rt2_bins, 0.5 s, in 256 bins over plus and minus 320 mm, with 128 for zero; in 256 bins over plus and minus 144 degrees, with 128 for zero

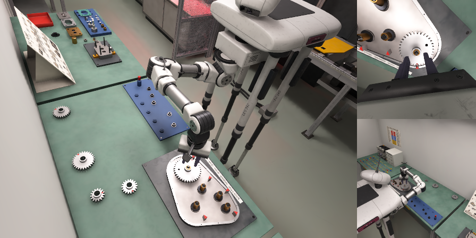R 630 314 91, 1 1 -100, 72 -70 0, 36. Base. Camera 1008 650 832, -44 -53 -72, -84 53 13

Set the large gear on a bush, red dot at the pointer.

0 128 128 128 128 128 128 171 131 127 128
